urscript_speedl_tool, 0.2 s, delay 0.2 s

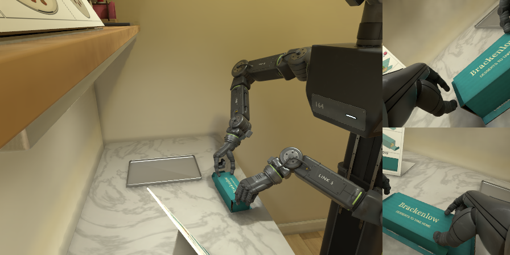R 120 525 848, 13 86 -49, -96 -1 -26, 23, tips 13 16 104, 12 66 105, 5 37 62, -8 34 55, -18 33 50. L 157 536 689, -28 96 -5, 94 28 21, 10, tips 13 -23 104, 13 -56 105, 5 -37 62, -8 -34 55, -18 -33 50. Base. Camera 1408, -1 37 93, 100 2 0

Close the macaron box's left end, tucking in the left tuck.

speedl(in_tool([0.000, 0.002, 0.001, 0.00, 0.00, 0.00]), a=5) # right
rq_move(245) # right
set_thumb([0.010, 0.042, -0.007]) # right
set_index([0.008, -0.040, -0.011]) # right
set_middle([0.000, 0.000, -0.008]) # right
set_ring([0.000, 0.000, -0.005]) # right
set_little([0.004, 0.000, -0.008]) # right
speedl(in_tool([-0.004, 0.001, 0.009, -0.48, 0.06, -0.06]), a=5) # left
rq_move(223) # left
set_thumb([-0.004, 0.042, 0.012]) # left
set_index([-0.005, -0.038, 0.011]) # left
set_middle([-0.001, 0.000, 0.005]) # left
set_ring([-0.001, 0.000, 0.005]) # left
set_little([0.000, 0.000, 0.005]) # left
set_base([0.000, 0.000, 0.00])
